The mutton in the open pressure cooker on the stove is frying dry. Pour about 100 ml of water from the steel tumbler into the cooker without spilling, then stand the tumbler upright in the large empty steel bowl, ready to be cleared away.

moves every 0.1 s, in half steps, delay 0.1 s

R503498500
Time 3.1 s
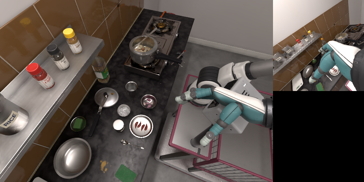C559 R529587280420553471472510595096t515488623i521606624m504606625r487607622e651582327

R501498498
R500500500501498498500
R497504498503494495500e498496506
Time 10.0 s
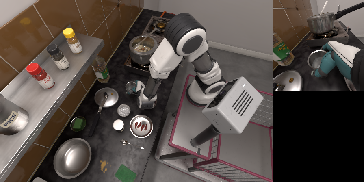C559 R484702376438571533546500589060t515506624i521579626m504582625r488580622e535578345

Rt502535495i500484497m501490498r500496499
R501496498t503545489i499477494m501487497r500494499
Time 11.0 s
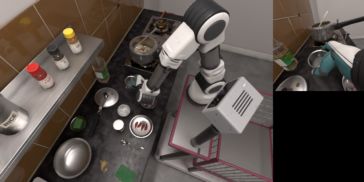C559 R484684376438571533547500588054t516510624i520578625m503581625r487579622e550568350

R501390498
R502390501500504497500
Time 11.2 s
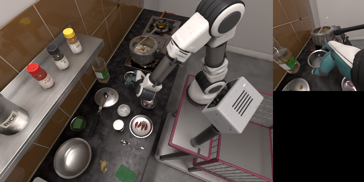C559 R485674376438571533548500588054t516510624i520578625m503581625r487579622e560564353

R508394513498504496500t501543488
R517402529496504495500
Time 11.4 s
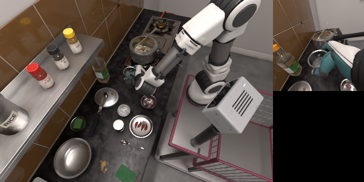C559 R485662376439572534549500587054t516510624i520578625m503581625r487579622e569562355

R528418554494504491500
R538438575494504488500
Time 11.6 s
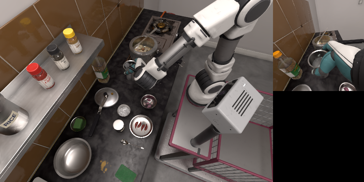C559 R486652379441574533550500587054t516510624i520578625m503581625r487579622e577560357

R544458587493504485500
R548468592493504485500
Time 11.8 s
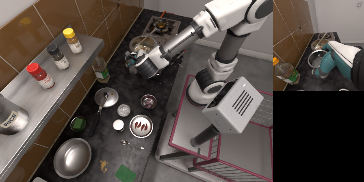C559 R490646386445577532551500586054t516510624i520578625m503581625r487579622e586559360

R548476595493504485500
R550480596491504484500
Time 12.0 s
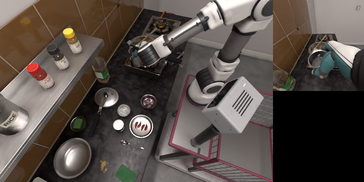C559 R495643396450581531552500585054t516510624i520578625m503581625r487579622e592558361

R548484595490502486500
R550486596492502487500
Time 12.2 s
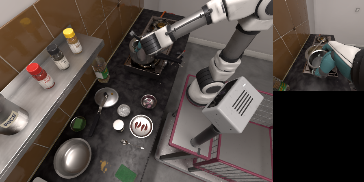C559 R500642406455585528553500585054t516510624i520578625m503581625r487579622e597558362

R547490589493502485500
R547492589493504485500t503546486i500472493m501483496r501494499
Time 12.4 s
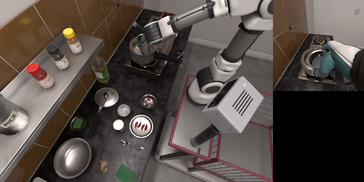C559 R506641416459588525554501584054t516510624i520578625m503581625r487579622e600558363

R543494581494504488500
R537494572494502491500
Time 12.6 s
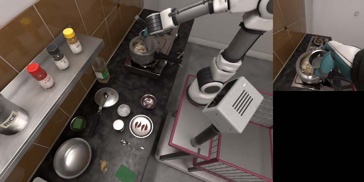C559 R511640426464590523554500584054t516510624i520578625m504581625r487579622e601558363

R532496559494502491500
R528496551496502492500
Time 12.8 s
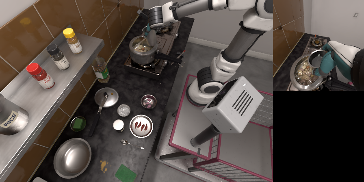C559 R515640434467592521555500583054t516510624i521578625m504581625r488579621e600558364

R523496540497500493500
R517496531499500494500
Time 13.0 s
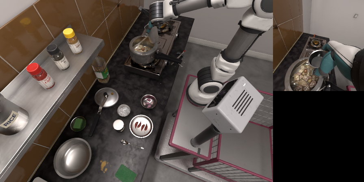C559 R518640440470594519556501583054t516510624i521578625m504581625r488579621e599558364

R510496517
hold
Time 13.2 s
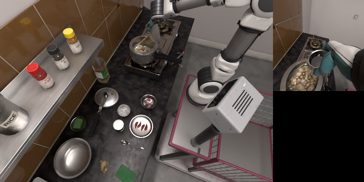C559 R520641443472594518555500583054t516510624i521578625m504581625r488579621e598558365

R502494497
hold
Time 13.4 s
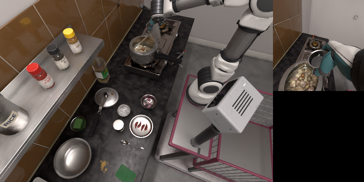C559 R520641444473594518555500583054t516510624i521578625m504581625r488579621e598558365

hold
hold
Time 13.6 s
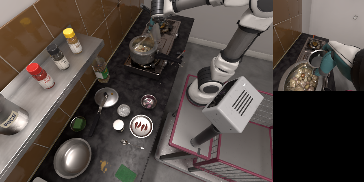C559 R520640444473594519556500583054t516510624i521578625m504581625r488579621e598558365

hold
R502496494
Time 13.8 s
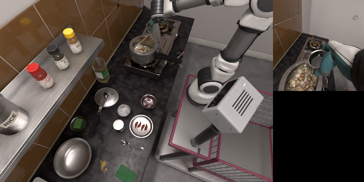C559 R520640444473594519556500583054t516510624i521578625m504581625r488579621e598558365

hold
hold
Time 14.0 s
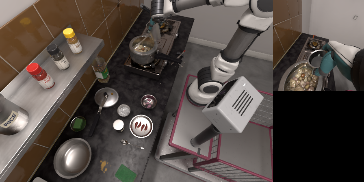C559 R520641444473594519556500583054t516510624i521578625m504581625r488579621e598558365

hold
hold
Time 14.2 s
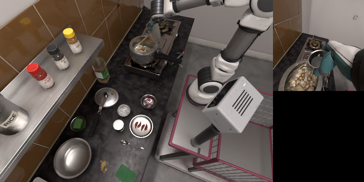C559 R520641444473594519556500583054t516510624i521578625m504581625r488579621e598558365

hold
hold
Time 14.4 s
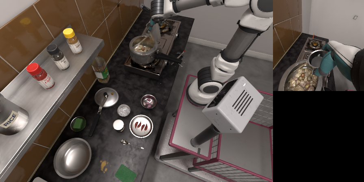C559 R520641444473594519556500583054t516510624i521578625m504581625r488579621e598558365

hold
hold
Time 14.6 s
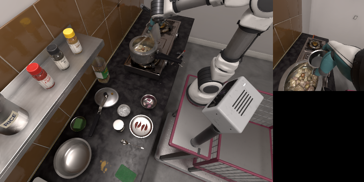C559 R520641444473594519556500583054t516510624i521578625m504581625r488579621e598558365

hold
hold
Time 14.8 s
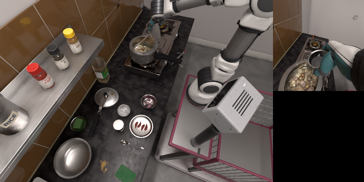C559 R520641444473594519556500583054t516510624i521578625m504581625r488579621e598558365

R496502499494500488500
R490510503489498478500
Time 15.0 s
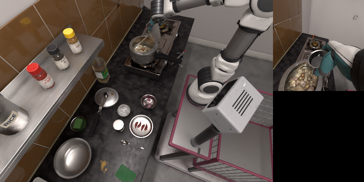C559 R520641444473594519556500583054t516510624i521578625m504581625r488579621e598558365

R484512509485498472500
R482510512484500474500
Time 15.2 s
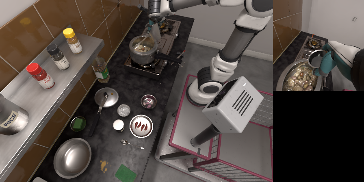C559 R519642444480597515555499583054t516510624i521578625m504581625r488579621e593558366

R483508510484500477500
R488506506488500482500
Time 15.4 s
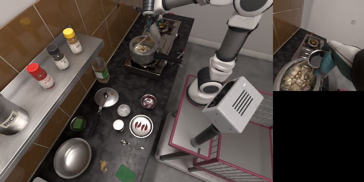C559 R518644446489599508555499584054t516510624i521578625m504581625r488579621e585559367

R493502503491500484500
R497500500494500488500
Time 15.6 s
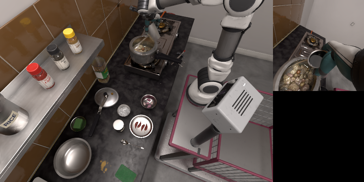C559 R517645447496600504555499584054t516510624i521578625m504581625r488579621e580560369

R498498499494500491500
R500498497496500492500
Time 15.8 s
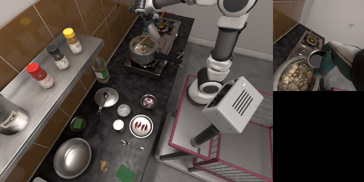C559 R516645447501600501555499584054t516510624i521578625m504581625r488579621e576560369

R500498497497500493500
R500498497496500495500
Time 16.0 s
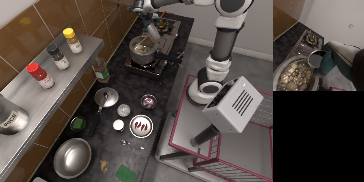C559 R516646447504600499555499584054t516510624i521578625m504581625r488579621e575560370

R501496498496500495500
R501496498495500494500
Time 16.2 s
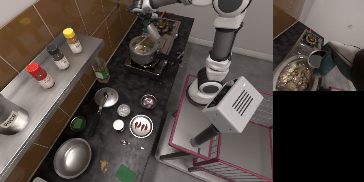C559 R516646447506600498555499584054t516510624i521578625m504581625r488579621e573561370

R500498497495500494500
R498498499497500493500
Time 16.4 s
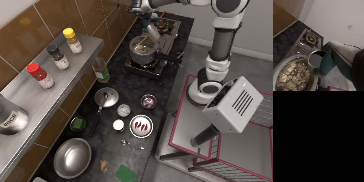C559 R516646447508600496555499584054t516510624i521578625m504581625r488579621e572561371

R501498498497500493500
R501498498496500495500
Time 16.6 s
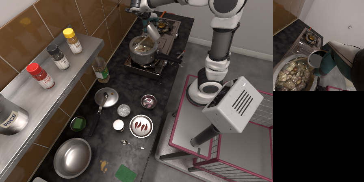C559 R516646447510599495555499584054t516510624i521578625m504581625r488579621e570561371

R501498498495500494500
R500498497496500492500
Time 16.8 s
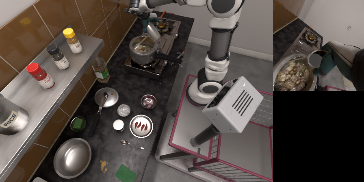C559 R516647447512599494555499584054t516510624i521578625m504581625r488579621e569562371

R498500499497500493500e480506498
R498500499496500495500
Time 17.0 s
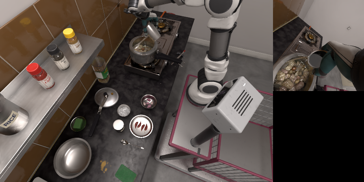C559 R516647447514599492555499584054t516510624i521578625m504581625r488579621e568562372

R500498497496500495500
R501498498496500492500
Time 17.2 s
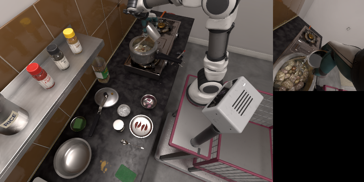C559 R516647447516598491555499584054t516510624i521578625m504581625r488579621e566563372

R500498497496500492500
R498500499496500495500
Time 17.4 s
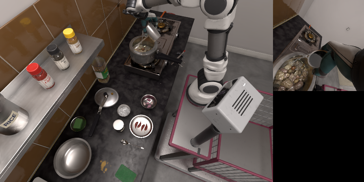C559 R516647447519598489555499584054t516510624i521578625m504581625r488579621e564563372

R501498498496500495500
R501498498496500495500
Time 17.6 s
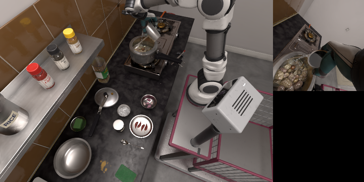C559 R516648447521597488555499584054t516510624i521578625m504581625r488579621e563564373

R498500499497500493500
R498500499497500493500
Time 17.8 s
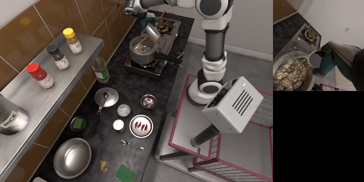C559 R516648447522596486555499584054t516510624i521578625m504581625r488579621e562564373

R500498497495500494500
R500498497495500494500
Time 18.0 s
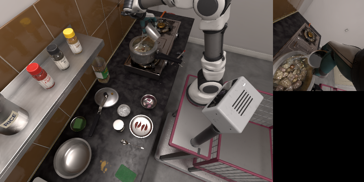C559 R515649447525596485555499584054t516510624i521578625m504581625r488579621e560565373

R498500499496500495500
R498500499497500493500
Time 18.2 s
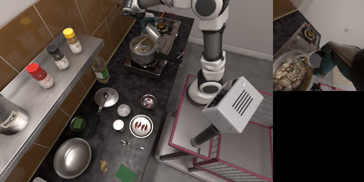C559 R516649447527595483555499584054t516510624i521578625m504581625r488579621e558565374

R501498498497500493500
R500500497495500494500
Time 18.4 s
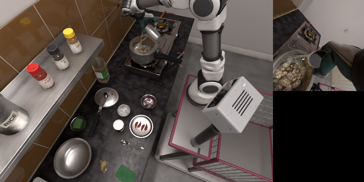C559 R515649447529594482555499584054t516510624i521578625m504581625r488579621e557566374

R498500499495500494500
R498500499496500495500
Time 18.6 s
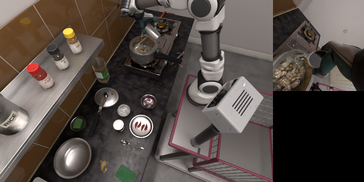C559 R515649447531593481555499584054t516510624i521578625m504581625r488579621e556566375

R500500500497500493500
R501500498497500493500
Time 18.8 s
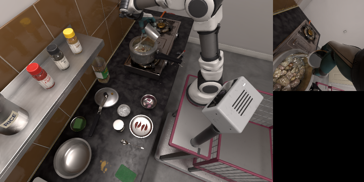C559 R515650447533592479555500584054t516510624i521578625m504581625r488579621e554567376

R498500499496500495500
R500500497496500495500
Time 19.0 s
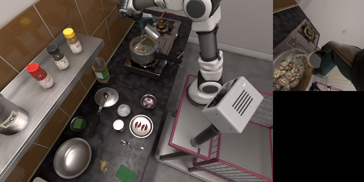C559 R515650448535591478555499584054t516510624i521578625m504581625r488579621e553568376

R498500499496500492500
R498500499496500492500
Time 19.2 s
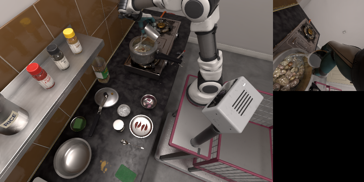C559 R515651448536590477555499584054t516510624i521578625m504581625r488579621e551568377

R498500499496500495500
R501500498496500495500
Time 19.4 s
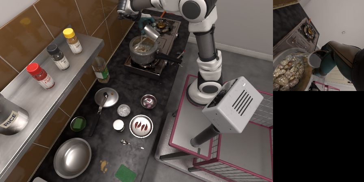C559 R515651448539589475554499584054t516510624i521578625m504581625r488579621e550569377

hold
hold
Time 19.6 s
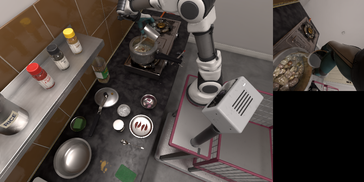C559 R515651448541588474555499584054t516510624i521578625m504581625r488579621e549570378

hold
R501496498502500501500
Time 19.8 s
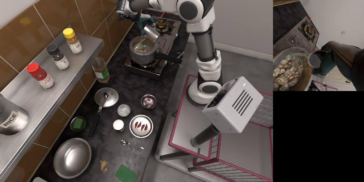C559 R515652448541587474554500584054t516510624i521578625m504581625r488579621e548570378

R502492497505500506500
R505486493508500513500
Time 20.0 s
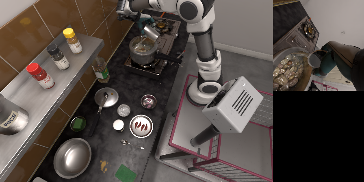C559 R515652448541588474555499584054t516510624i521578625m504581625r488579621e548570378

R509480491512500521500
R510478492516500526500
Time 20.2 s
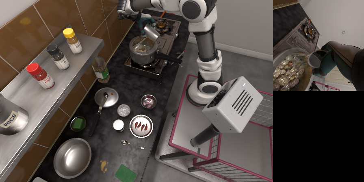C559 R515651448537590477555499584054t516510624i521578625m504581625r488579621e551569377

R511478491521500529500
R510478490521500532500
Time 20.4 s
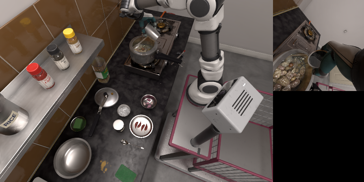C559 R515649447529594482555499584054t516510624i521578625m504581625r488579621e557566375

R515476486521500532500
R519474479521500532500
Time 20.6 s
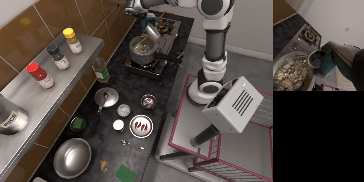C559 R516647447518598490555499584054t516510624i521578625m504581625r488579621e565563372

R520476475521498532500
R518476471521498532500
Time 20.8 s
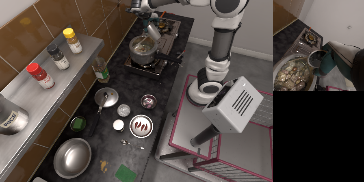C559 R517645446506600498555499584054t516510624i521578625m504581625r488579621e574560370

R512478465520496534500
R506480460519496533500
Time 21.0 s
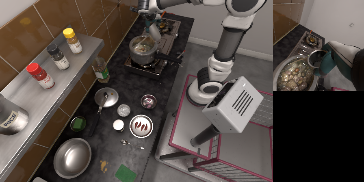C559 R518643443495600506554498584054t516510624i521578625m504581625r488579621e584559367

R499482453519494533500
R492484445520494531500
